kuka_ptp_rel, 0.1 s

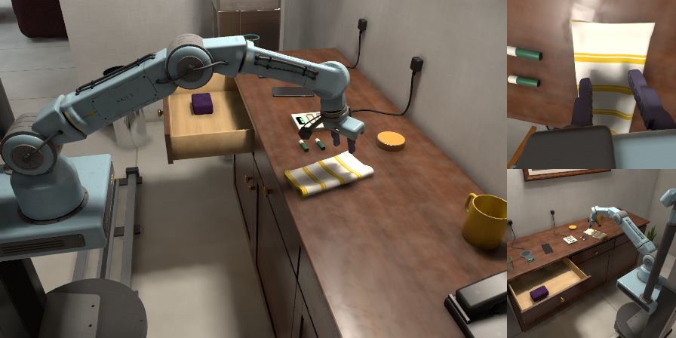R joints 2 59 -1 48 -10 68 -54, 798 -14 232, 26 9 -96, 48 -88 5, 40. Torso joints 435. Base. Camera 387 -910 815, 16 80 -57, 98 -19 1

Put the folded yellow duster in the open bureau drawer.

PTP_REL {A1 0.76, A2 -0.85, A3 0.93, A4 1.65, A5 -0.84, A6 0.18, A7 -4.14}
